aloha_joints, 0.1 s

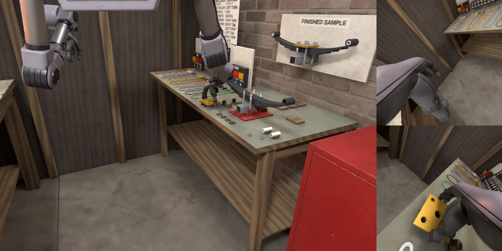R joints 19 16 58 43 -49 -47, 545 -365 886, 1 1 -100, 90 44 1, 80, tips 14 -2 124, 25 92 125, 5 93 125, -12 42 56, -28 40 51. L joints 1 10 129 8 -93 6, 441 300 1143, 0 0 -100, -100 1 0, 38, tips 15 -10 115, 24 -82 117, 5 -43 74, -11 -40 66, -27 -38 59. Torso joints 758. Base. Camera -801 -149 1353, 91 -6 -41, -7 -100 -1
[0.013, 0.175, 2.256, 0.145, -1.614, 0.105, 0.39, 0.015, -0.010, 0.115, 0.024, -0.082, 0.117, 0.005, -0.043, 0.074, -0.011, -0.040, 0.066, -0.027, -0.038, 0.059, 0.337, 0.283, 1.012, 0.749, -0.863, -0.826, 0.83, 0.014, -0.002, 0.124, 0.025, 0.092, 0.125, 0.005, 0.093, 0.125, -0.012, 0.042, 0.056, -0.028, 0.040, 0.051, 0.758, 0.000, 0.000, 0.000]

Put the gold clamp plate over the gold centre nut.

[0.014, 0.174, 2.255, 0.144, -1.614, 0.104, 0.39, 0.016, -0.010, 0.115, 0.024, -0.082, 0.117, 0.005, -0.043, 0.074, -0.011, -0.040, 0.066, -0.027, -0.038, 0.059, 0.337, 0.285, 1.020, 0.748, -0.869, -0.821, 0.68, 0.018, 0.037, 0.122, 0.023, 0.071, 0.125, 0.005, 0.075, 0.123, -0.012, 0.043, 0.056, -0.027, 0.040, 0.051, 0.758, 0.000, 0.000, 0.000]
